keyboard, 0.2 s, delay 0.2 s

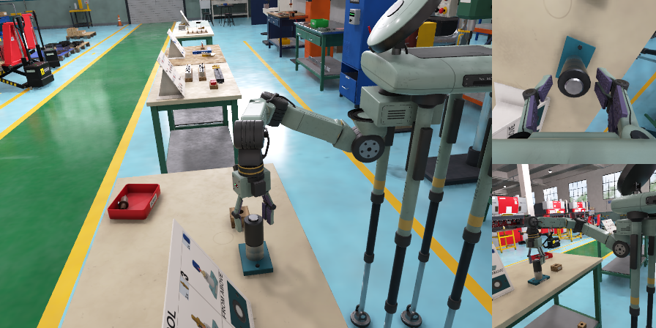R -6 571 830, 0 100 0, 89 0 46, 75. Base. Camera 702, -2 44 90, 100 4 0

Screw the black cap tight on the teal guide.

> d19 r19 w19 k6 q14 j12 z40
